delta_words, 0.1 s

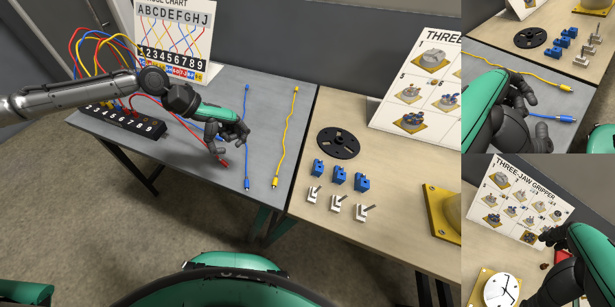R 519 50 127, 0 100 1, 58 -1 82, 96, tips 15 -12 123, 21 106 124, 4 106 125, -13 107 122, -28 104 102. L -3 352 255, 21 89 -40, -89 0 -46, 14, tips 18 -27 107, 17 -68 108, 6 -43 74, -10 -41 66, -22 -39 59. Base. Head 5 48. Camera 473, -1 82 57, 100 1 0

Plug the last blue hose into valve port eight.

R right 0 L right 13 down 13 near 22 cw 14t500500500i500500500m500500499r500500500l500500500 B500500500 E500500
